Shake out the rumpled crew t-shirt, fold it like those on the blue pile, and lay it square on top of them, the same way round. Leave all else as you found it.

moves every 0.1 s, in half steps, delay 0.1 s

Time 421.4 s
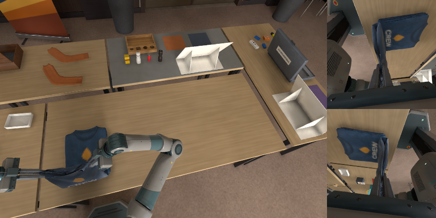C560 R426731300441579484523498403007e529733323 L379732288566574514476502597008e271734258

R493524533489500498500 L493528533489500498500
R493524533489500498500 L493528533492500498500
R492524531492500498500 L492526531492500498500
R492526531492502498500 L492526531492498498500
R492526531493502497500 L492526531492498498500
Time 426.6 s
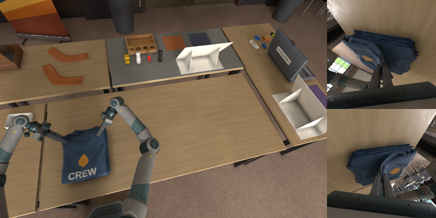C560 R412780359450568447520449416007e498758331 L365781346575563479481552583008e295761280

R495530522491500496500e463482509 L495530525490500499500
R495530522491500496500e462480508 L495530525490500499500
R495530522492502498500 L495530522490500499500
R497530521492500498500 L494530520
R497524518493500497500 L496526517493498500500
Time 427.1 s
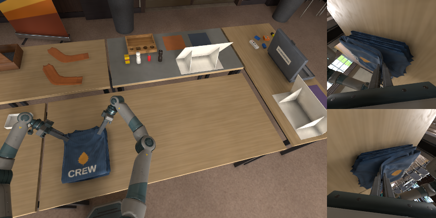C560 R411787364451565442519443420007e492756332 L364787351576560474482557580008e301761285

R497520514 L497520514
R498512508496500498500 L498512508496500500500
hold
L500500500
R501498497 L501498497500500500500
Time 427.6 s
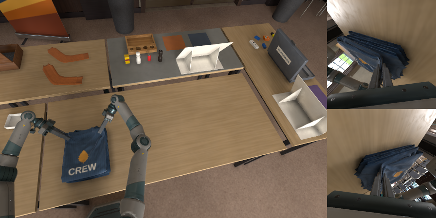C560 R410791367452564440518440422007e486755333 L363791354576559472481560578008e305761288

hold
hold
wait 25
R502488492503500501500 L503488493503500501500
R503476486506500501500 L506478487506500501500
R505460478508500502500 L505462478508500502500
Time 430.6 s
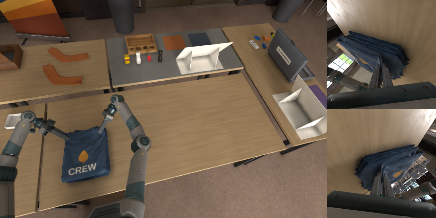C560 R410790367452564440518441422007e486755333 L363791354576559473481560578008e305761288

R505448471511500502500 L506448472511500502500
R506440465512500504500 L508440469513500501500
R506438461512500504500 L510434467514498503500
R507438460512500504500 L511434465513498501500
R507438460512500504500 L508432464513500501500
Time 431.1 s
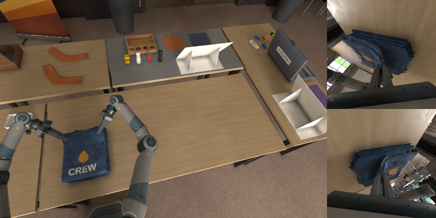C560 R411780361451568446519447417007e495754332 L365781349575563478480553582008e298759283

R507436460512500504500 L510434463513500501500
R509436459512500504500 L509436461513500501500
R510438456512500504500 L511440457513500501500
R513440454511498502500 L511440455511500502500
R514442451511498502500 L513442454511500502500
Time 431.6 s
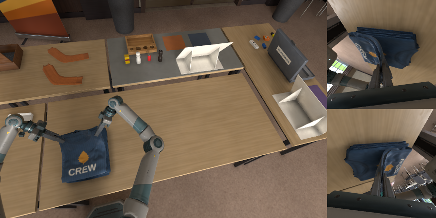C560 R412768353449571452520456413007e505751331 L367769342574566484479545587008e291756278

R514442451511500502500 L513444454511500502500
R515444453509500504500 L512446452511500502500
R514444455510500505500 L512446452511500502500
R513444454510500505500 L512444452511502502500
R514444451511500502500 L511444450511502502500
